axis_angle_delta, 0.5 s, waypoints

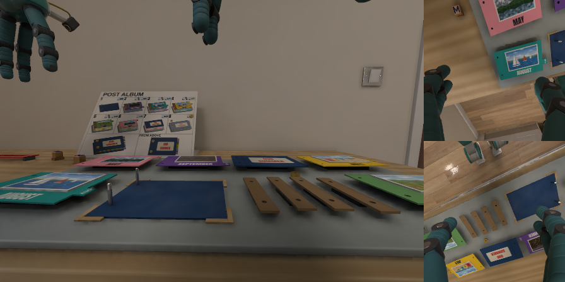R 330 -49 226, 0 0 -100, 37 93 0, 110, tips 0 -63 149, 12 65 149, -12 65 149. L 475 345 227, 0 0 -100, -37 -93 0, 119, tips 0 68 147, 12 -68 148, -12 -68 148. Base. Head 1 6. Camera 187 2 118, 99 2 -10, 2 -100 0

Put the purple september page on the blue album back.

right position: 4.3 -2.2 -6.8; rotation: -0.01 0.00 -1.00 33.8; gripper: 12.2; thumb: 0.0 -0.7 -0.3; index: 0.0 0.4 -0.2; middle: 0.0 0.4 -0.2
left position: 0.6 -3.4 -1.7; rotation: -0.01 0.00 -1.00 34.7; gripper: 12.6; thumb: 0.0 0.4 -0.1; index: 0.0 -0.2 -0.1; middle: 0.0 -0.2 -0.1
base: 0.0 0.0 0.0
head: 0.1 0.0
